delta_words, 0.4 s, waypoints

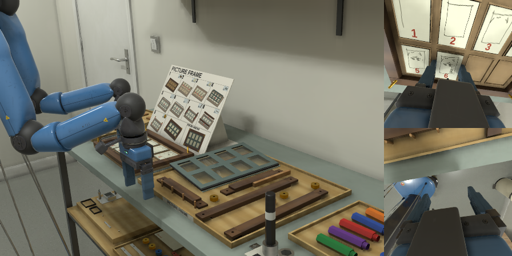R -170 529 1116, 0 100 0, 56 0 -83, 94. L -279 593 1607, 0 100 0, 53 0 -85, 55. Base. Camera 1470, -2 31 95, 100 5 0

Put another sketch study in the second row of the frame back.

R right 0 L right 0 open 15
